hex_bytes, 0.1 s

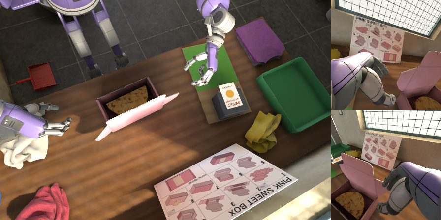R -268 560 135, 37 84 41, 68 6 -73, 40, tips 15 19 124, 23 74 125, 6 74 125, -10 40 66. L 156 649 331, -70 62 -34, -43 0 90, 55, tips 15 -14 124, 24 -85 125, 7 -83 125, -10 -40 66. Base. Camera 843, 8 96 27, 100 -8 0

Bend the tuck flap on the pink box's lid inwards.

8A08D78097BF88C87C93F80080080080080080080080080080080080082B7A38198118667F3980800810800804825801800800800800800800800800800
